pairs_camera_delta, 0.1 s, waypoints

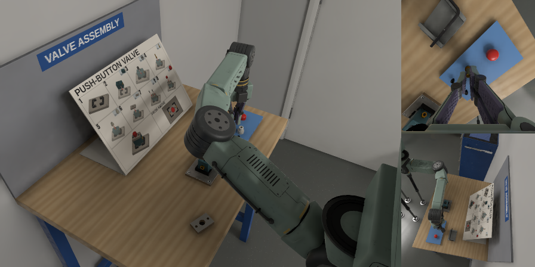R 118 -54 1129, -2 74 67, 96 -18 23, 6. Base. Camera 1628, 3 -74 -67

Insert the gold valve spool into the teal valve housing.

position x=-2 y=-19 z=-24 rotation rx=+0.0 ry=-0.3 rz=+0.4 grip=-6 | base forward=-1 left=+0 turn_left=+0.0
